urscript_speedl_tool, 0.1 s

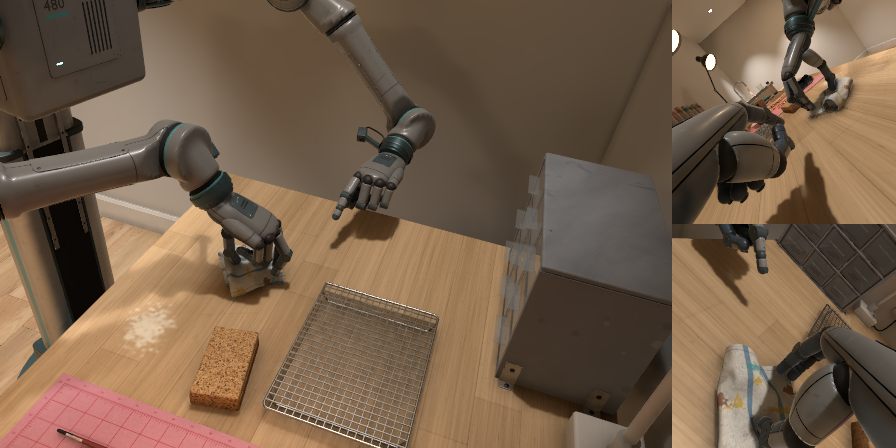R -77 577 653, 1 100 0, 98 -1 -17, 51, tips 15 13 122, 23 78 123, 6 81 123, -9 31 78, -18 32 70. L 84 571 780, -24 87 -44, 39 50 77, 0, tips 32 -78 94, 29 -110 116, 5 -29 74, -8 -26 68, -19 -29 65. Camera 603, 5 60 80, 100 -9 0

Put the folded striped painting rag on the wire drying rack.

speedl(in_tool([-0.024, -0.026, -0.072, 0.00, 0.06, 0.05]), a=5) # right
rq_move(118) # right
set_thumb([0.000, 0.024, 0.000]) # right
set_index([0.000, 0.000, 0.000]) # right
set_middle([0.012, -0.021, 0.000]) # right
set_ring([0.000, 0.000, 0.000]) # right
set_little([0.000, 0.000, 0.000]) # right
speedl(in_tool([0.000, 0.000, 0.000, 0.00, 0.00, 0.00]), a=5) # left
rq_move(255) # left
set_thumb([0.000, 0.000, 0.000]) # left
set_index([0.000, 0.000, 0.000]) # left
set_middle([0.000, 0.000, 0.000]) # left
set_ring([0.000, 0.000, 0.000]) # left
set_little([0.000, 0.000, 0.000]) # left
